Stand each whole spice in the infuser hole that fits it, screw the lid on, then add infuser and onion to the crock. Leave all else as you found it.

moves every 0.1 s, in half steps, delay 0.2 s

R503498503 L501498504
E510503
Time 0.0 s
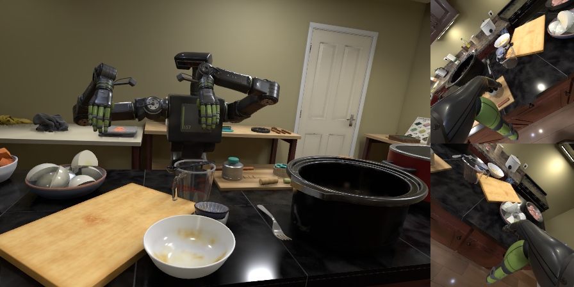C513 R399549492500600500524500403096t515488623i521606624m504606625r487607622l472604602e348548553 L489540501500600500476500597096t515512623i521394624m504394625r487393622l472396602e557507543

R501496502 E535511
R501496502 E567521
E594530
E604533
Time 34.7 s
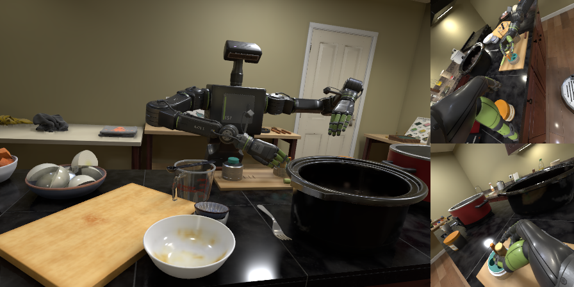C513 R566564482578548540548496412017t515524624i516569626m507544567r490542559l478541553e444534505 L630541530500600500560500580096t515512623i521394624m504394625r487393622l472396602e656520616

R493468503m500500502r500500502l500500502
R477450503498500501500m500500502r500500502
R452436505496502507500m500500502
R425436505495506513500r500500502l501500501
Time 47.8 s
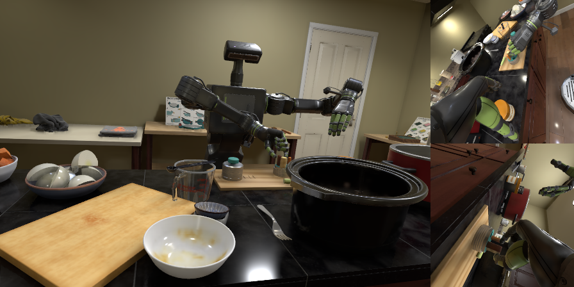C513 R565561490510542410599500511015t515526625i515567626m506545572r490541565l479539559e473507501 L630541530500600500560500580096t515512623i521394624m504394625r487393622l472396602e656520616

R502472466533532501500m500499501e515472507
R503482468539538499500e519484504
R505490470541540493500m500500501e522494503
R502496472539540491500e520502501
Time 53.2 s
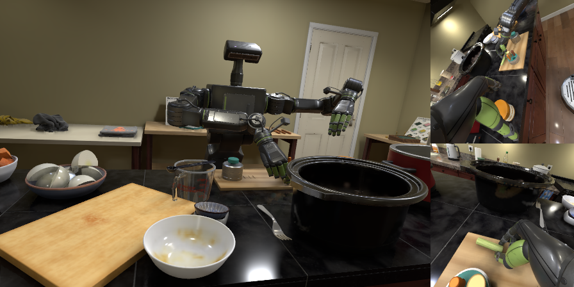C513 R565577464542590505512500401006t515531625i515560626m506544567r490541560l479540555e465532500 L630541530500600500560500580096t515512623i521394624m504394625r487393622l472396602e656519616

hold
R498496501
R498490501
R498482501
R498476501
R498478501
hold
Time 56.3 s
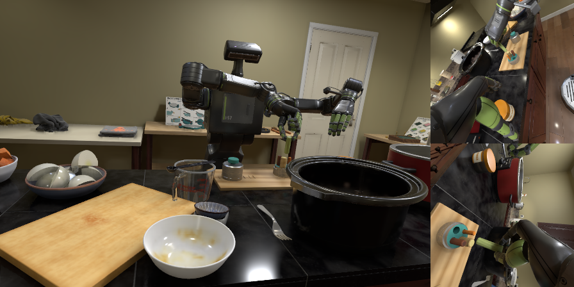C513 R569543483492566426599499488006t515531625i515560626m506544567r490541560l479540555e475496503 L630541530500600500560500580096t515512623i521394624m504394625r487393622l472396602e656519616

R499516541478478499500
R501518531488486499500
R500510516
hold
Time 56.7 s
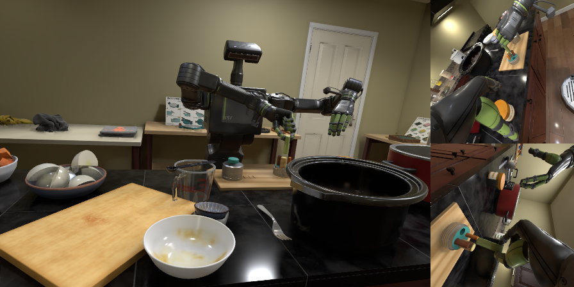C513 R569545492509549413600499510006t515531625i515560626m506544567r490541560l479540555e473499503 L630541530500600500560500580096t515512623i521394624m504394625r487393622l472396602e656520616

hold
hold
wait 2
R496496501
hold
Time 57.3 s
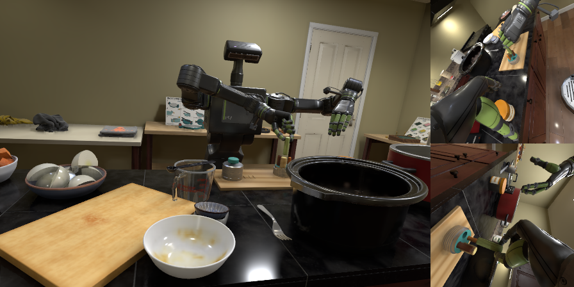C513 R570546493510548413599499511006t515531625i515560626m506544567r490541560l479540555e474499503 L630541530500600500560500580096t515512623i521394624m504394625r487393622l472396602e656520616

hold
hold
R499514504496500499500
R501532504494500501500
R503538505494500501500
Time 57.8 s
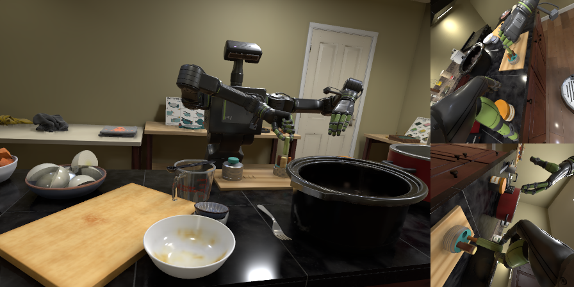C513 R570547493510547413599499511006t515531625i515560626m506544567r490541560l479540555e474500502 L630541530500600500560500580096t515512623i521394624m504394625r487393622l472396602e656520616

R501534504494500501500
R499526504
R497518503
R496514501
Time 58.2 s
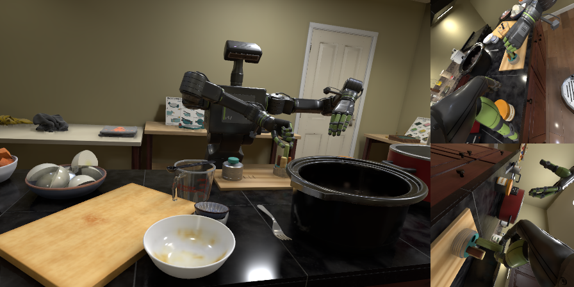C513 R571555493510544411599500511006t515531625i515560626m506544567r490541560l479540555e477506501 L630541530500600500560500580096t515512623i521394624m504394625r487393622l472396602e656520616

R496516501
R498520501e510512500
R500524502e509516498
R500522502e507518497
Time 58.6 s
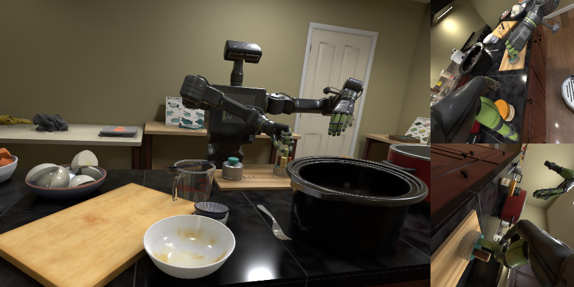C513 R570559493510544411599500511006t515531625i515560626m506544567r490541560l479540555e478509501 L630541530500600500560500580096t515512623i521394624m504394625r487393622l472396602e656520616

R498520501e508514500
R498512501
hold
hold
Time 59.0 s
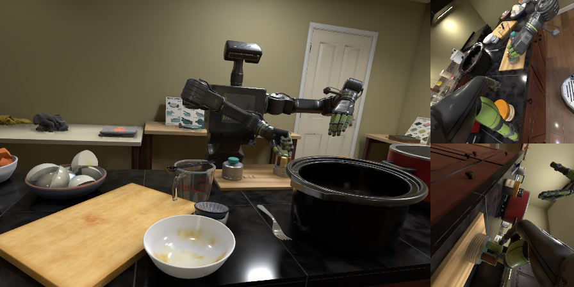C513 R571564493510544411599500511006t515531625i515560626m506544567r490541560l479540555e479512500 L630541530500600500560500580096t515512623i521394624m504394625r487393622l472396602e656520616

hold
Rt500504499i501496499
Rt500501500i500499500
Rt500499500i500501500
Rt500497500i499503500
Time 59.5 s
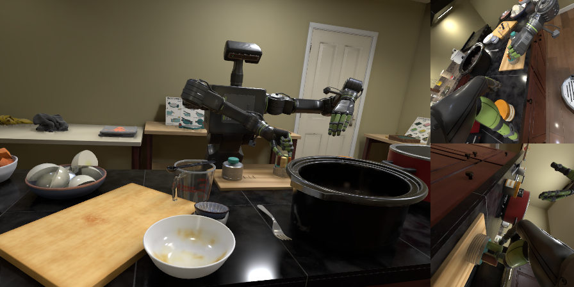C513 R571563493510544411599500511006t515531625i516560626m506544567r490541560l479540555e479512500 L630541530500600500560500580096t515512623i521394624m504394625r487393622l472396602e656520616

Rt500495500i499505500
Ri499506500m500500502r500500502l500500502
Rt500498500i500504500m500499504r500500503l500499504
hold
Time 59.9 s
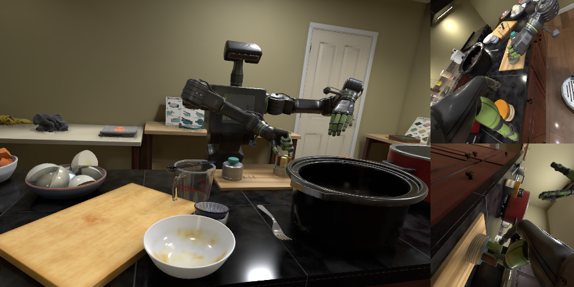C513 R571563493510544411599500511012t515527625i515565626m506544568r490541560l479540555e479512500 L630541530500600500560500580096t515512623i521394624m504394625r487393622l472396602e656520616

Ri500500499m500499504r499500502
Rt500500499m500500502r499500502l500500501
R496496501m500500502l500500501
R492480500r500500502
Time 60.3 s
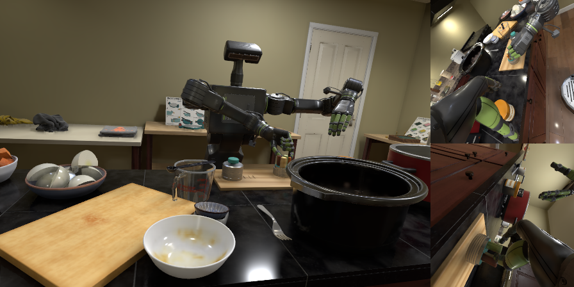C513 R571563493510544411599500511012t515527624i515566625m507543573r490541564l478539559e479512500 L630541530500600500560500580096t515512623i521394624m504394625r487393622l472396602e656520616

R486460497502502499500r500499501
R466444486513510499500t499499501
R447440473524522501500r500499501
R438452467537530500500e448450511
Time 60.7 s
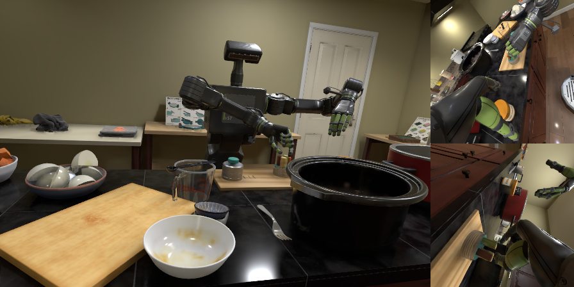C513 R567556492507548412600500508013t515527624i515566625m507543574r490540565l478539559e474507501 L630541530500600500560500580096t515512623i521394624m504394625r487393622l472396602e656520616

R438466467542534497500t500501500
R440476466542536495500
R442486466543536493500
R444488469543536489500
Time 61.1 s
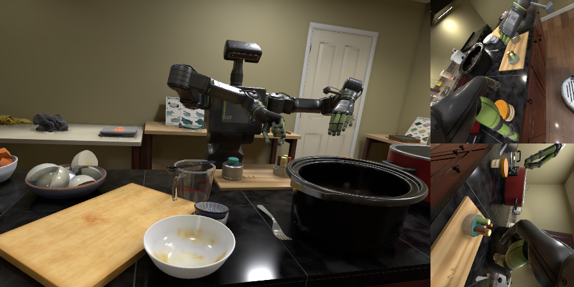C513 R553549485489571431599500483013t515527625i515567625m507543574r490540566l478539559e462499503 L630541530500600500560500580096t515512623i521394624m504394625r487393622l472396602e656519616

R441492470542536485500
R441496470541536483500
R439498470539536482500e450512511
R438502467536536479500e445516514
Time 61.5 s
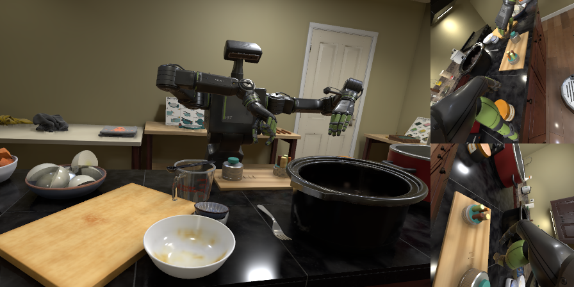C513 R541549478482591462590499457012t515527624i515567625m507543574r490540566l478539559e450501504 L630541530500600500560500580096t515512623i521394624m504394625r487393622l472396602e656519616

R434506466534536475500e439526517
R428514465533534475500
R428520465526530477500
R445524473516520485500
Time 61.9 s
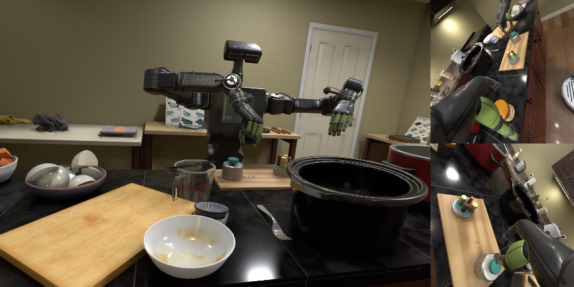C513 R527551472493599492575500434012t515527624i515567625m507543574r490540566l478539559e437506508 L630541530500600500560500580096t515512623i521394624m504394625r487393622l472396602e656519616

R464522486508508492500
R483512494
R496504499500502500500
hold
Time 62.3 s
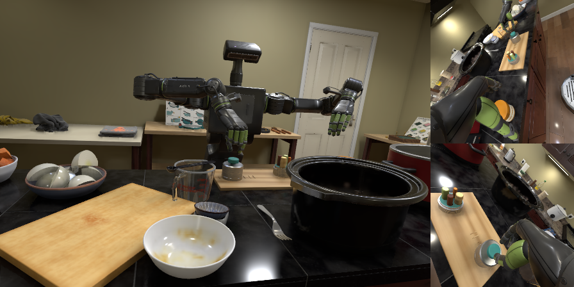C513 R519556468501600500569500427012t515527624i515567625m507543574r490540566l478539559e430511511 L630541530500600500560500580096t515512623i521394624m504394625r487393622l472396602e656519616

hold
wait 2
Rt500499500i500502501m500500501
Rt500491501i500510502m499501510
Rt500477502i501523502m498514535
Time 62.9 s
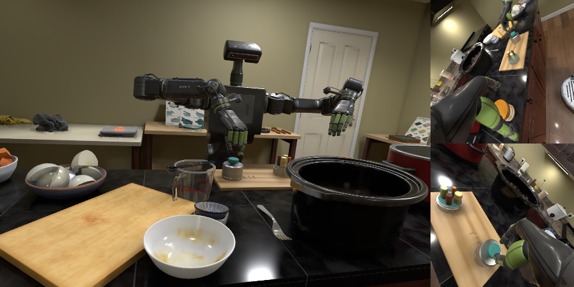C513 R519556468500600500568500427012t515527624i515567625m507543574r490540566l478539559e430511511 L630541530500600500560500580096t515512623i521394624m504394625r487393622l472396602e656519616

Rt500467500i504531500m498542548
Rt501471497i508527497m499554538
Rt500481497i506516497m501544516
Ri505507498m502526502
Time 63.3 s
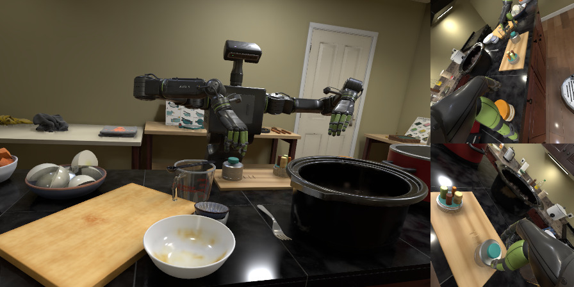C513 R519556468500600500568500427066t515501626i517595627m504568619r490540566l478539559e430511511 L630541530500600500560500580096t515512623i521394624m504394625r487393622l472396602e656519616

Rm502513499
hold
hold
hold
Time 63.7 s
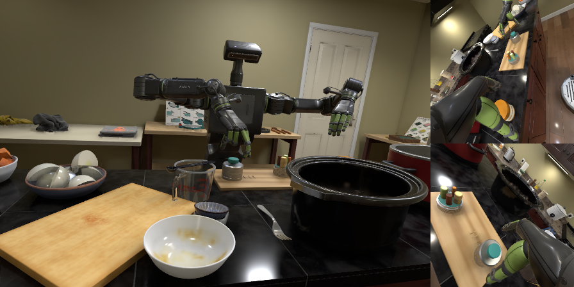C513 R519556468500600500568500427096t515488623i524605624m506605625r490540566l478539559e430511511 L630541530500600500560500580096t515512623i521394624m504394625r487393622l472396602e656519616

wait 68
R497508505500498500500t500505501i500497501m500497500
R498518508t500517501i500484501m500487500
R499524506t500516501
R497524503t500513500i500488500m500487500
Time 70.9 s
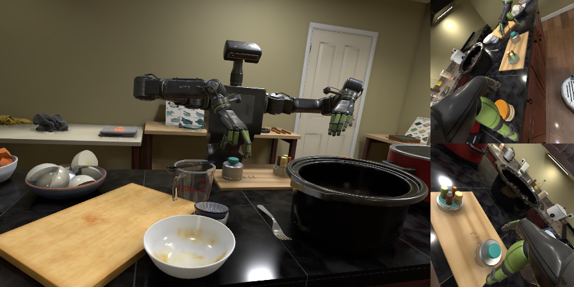C513 R519557468500600500569500427096t515491624i524604625m507605625r490540566l478539559e430512511 L630541530500600500560500580096t515512623i521394624m504394625r487393622l472396602e656519616

R497522503t500506500i500489500m500488500
R499518504t500508500i500494500m500488500
Ri500495500m500495500
R498500501t500502500i500499500m499500500
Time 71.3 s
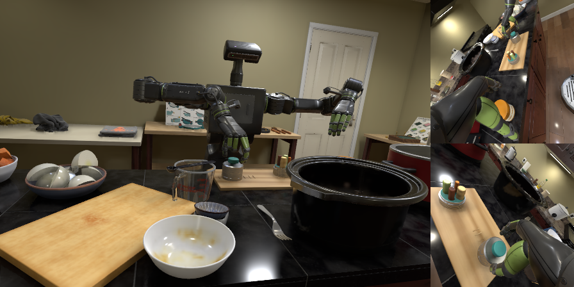C513 R519563469500600500569500427064t515507624i524585625m506587625r490540566l478539559e429515511 L630541530500600500560500580096t515512623i521394624m504394625r487393622l472396602e656519616

Rt501507500i500496500m500498500r500500499l501500499
Rt500499500i500499500m500500501r500501500l501500500
Rt500507500i500496500m500496500r500500499
Rt500504500i500495500m500495500r500500501l500500501
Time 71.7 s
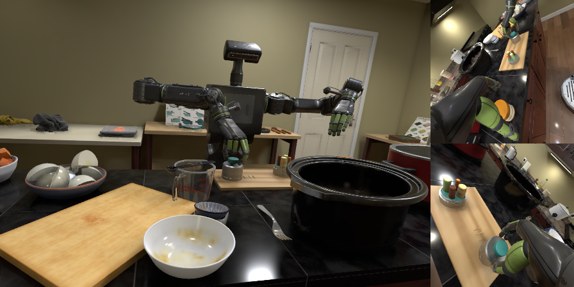C513 R519563469500600500569500427053t515514624i524581625m506583625r490540566l479539559e429515511 L630541530500600500560500580096t515512623i521394624m504394625r487393622l472396602e656519616

hold
Rt500503500i500495500m500495500
Rt500503500i500495500m500495500
Rt500503500i500495500m500495500
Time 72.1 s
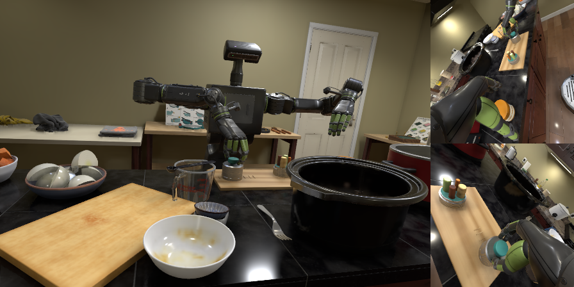C513 R519563469500600500569500427044t515518624i524576625m506578625r490540566l479539560e429515511 L630541530500600500560500580096t515512623i521394624m504394625r487393622l472396602e656519616

Rt500504500i500495500m500495500
Rt500504500i500495500m500495500
Rt500504500i500495500m500495500
Rt500501500i500495500m500499500
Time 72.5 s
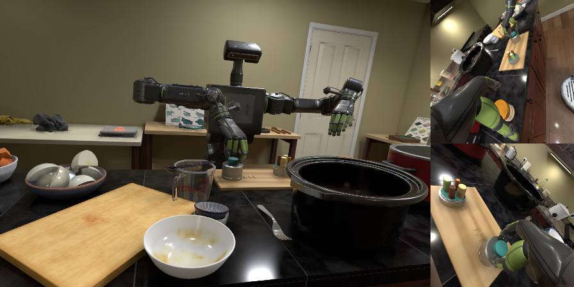C513 R519563469500600500569500427034t515522624i524570625m506572625r490540567l479539560e429515511 L630541530500600500560500580096t515512623i521394624m504394625r487393622l472396602e656519616

Rt500508498i499496499m500496498r500500499l500500499
Rt502522494i498491497m500490496r500500497l500500497
R498496501t502526492i498489496m500488495l501500497
R499478504500494500500t502524493m500489496r500500497
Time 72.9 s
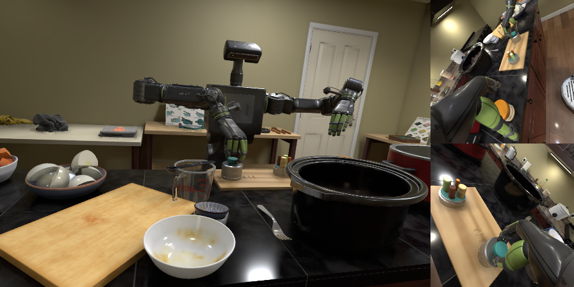C513 R519563469500600500569500427030t515523624i524567625m506570625r490540565l478539559e429515511 L630541530500600500560500580096t515512623i521394624m504394625r487393622l472396602e656519616

R505454505500486500500t502524493i499488497m500488496r500500497l501501497e502480500
R518434510498470500500e515470495
R535424516500456500500t502526492m499487496r500500497
R548432521500446500500t503529490i498486496m499485495r500500497l500500498
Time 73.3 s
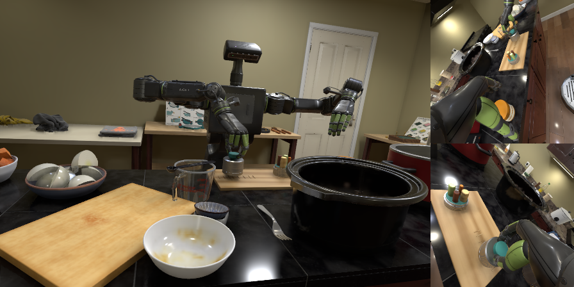C513 R522553470500600500580500440028t515524624i524566625m507570625r490540561l479540555e430511511 L630541530500600500560500580096t515512623i521394624m504394625r487393622l472396602e656519616

R558446524500442500500t503532488i497485495m499484494l500500498
R562462527500442500500t504534487i497484494m500483493r500501497l500500498
R564470527500442500500l500501498
R564478527500442500500
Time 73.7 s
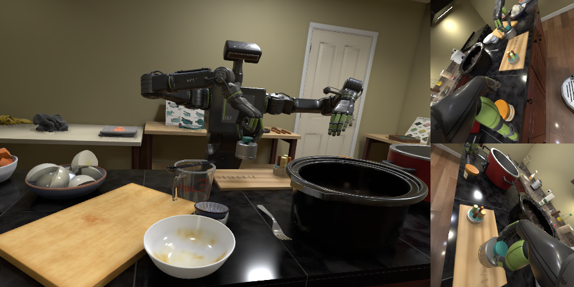C513 R534543475500600500597500474028t515525624i524566625m506570625r490540558l479540553e441509506 L630541530500600500560500580096t515512623i521394624m504394625r487393622l472396602e656520616

R566484527500442498500e581504478
R569490530500442498500r500501499l500501499e588504481
R573494531498442500500e602506485
R577500532498446500500e607506492
